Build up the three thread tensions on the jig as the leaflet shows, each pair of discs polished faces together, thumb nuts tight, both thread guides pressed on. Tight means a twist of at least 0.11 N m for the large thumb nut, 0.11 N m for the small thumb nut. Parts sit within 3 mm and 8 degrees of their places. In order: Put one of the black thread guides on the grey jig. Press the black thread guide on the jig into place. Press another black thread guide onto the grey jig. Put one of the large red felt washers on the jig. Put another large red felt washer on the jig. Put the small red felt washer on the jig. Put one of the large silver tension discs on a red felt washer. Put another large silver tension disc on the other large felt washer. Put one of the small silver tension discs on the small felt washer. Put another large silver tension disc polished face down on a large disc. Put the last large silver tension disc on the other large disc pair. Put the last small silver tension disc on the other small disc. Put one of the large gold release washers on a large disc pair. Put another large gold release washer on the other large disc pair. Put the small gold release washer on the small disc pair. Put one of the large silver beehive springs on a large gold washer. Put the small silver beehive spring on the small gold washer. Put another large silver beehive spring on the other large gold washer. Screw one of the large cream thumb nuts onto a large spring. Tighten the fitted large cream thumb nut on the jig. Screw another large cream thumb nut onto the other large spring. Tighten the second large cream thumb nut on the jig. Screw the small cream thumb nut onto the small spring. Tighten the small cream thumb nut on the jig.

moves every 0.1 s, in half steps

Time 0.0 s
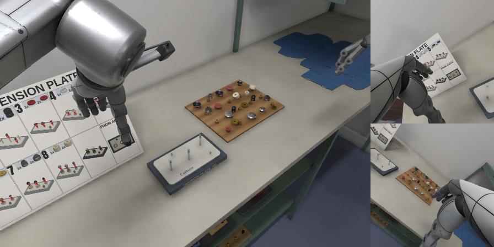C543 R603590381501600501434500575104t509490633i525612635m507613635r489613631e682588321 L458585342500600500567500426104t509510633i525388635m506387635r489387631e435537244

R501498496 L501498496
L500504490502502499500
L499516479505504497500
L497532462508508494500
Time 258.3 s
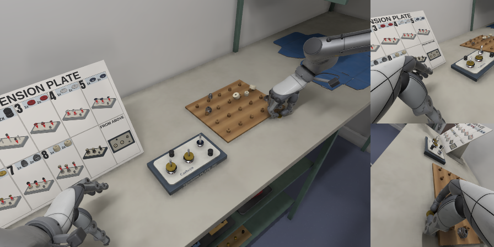C543 R574651419500600501403500477002t517537622i519564623m507547577r489543569e648556372 L446634320537589526531515406104t509510633i525388635m506387635r489387631e405571204

Rt500503499i500497499m500500497r500500497
Rm500500497
Rm500501498r500501498
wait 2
R500496498
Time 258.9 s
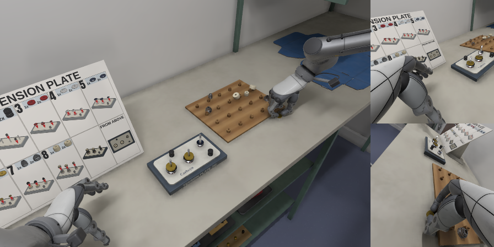C543 R574651419500600501403500477003t517537622i519564624m507548573r489544565e648556372 L446634320537589526531515406104t509510633i525388635m506387635r489387631e405571204

R500492498
R500488498
R500488498
R500490498
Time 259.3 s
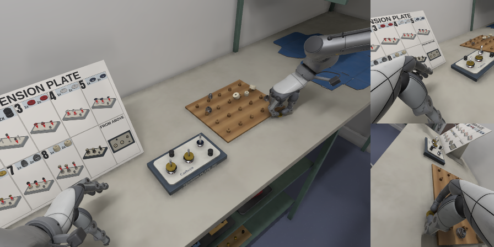C543 R574650419500600501403500477003t517537622i519564624m507548573r489544565e648555372 L446634320537589526531515406104t509510633i525388635m506387635r489387631e405571204

hold
hold
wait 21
R501494496
R501488496
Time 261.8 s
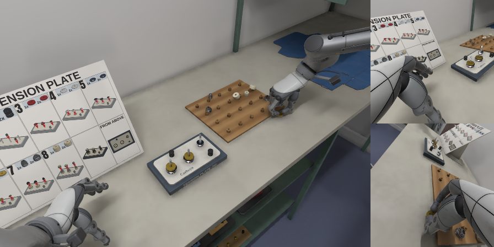C543 R575649419500600501403500477003t517537622i519564624m507548573r489544565e648555372 L446634320537589526531515406104t509510633i525388635m506387635r489387631e405571204

R499484498
R498480500
R493472496
R486464490
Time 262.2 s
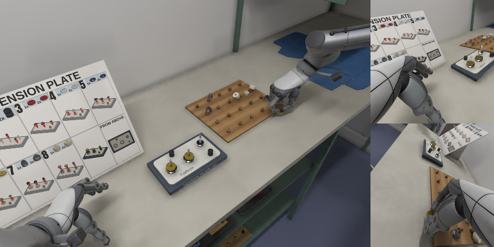C543 R574645419499600501403500477003t517537622i519564624m507548573r489544565e648553371 L446634320537589526531515406104t509510633i525388635m506387635r489387631e405571204

R476468482498502500500
R465480475498506500500
R457490473498508500500
R453496472498510500500
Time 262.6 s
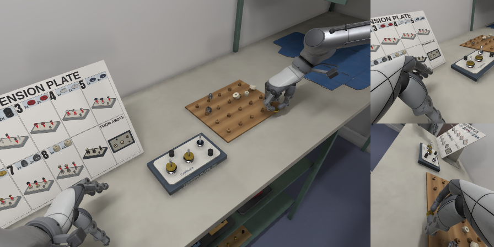C543 R567641415500600500402500480003t517537622i519564624m507548573r489544565e648552371 L446634320537589526531515406104t509510633i525388635m506387635r489387631e405571204

R453498472498508500500
R455498473498508500500
R457498473498508500500
R457498473498508500500
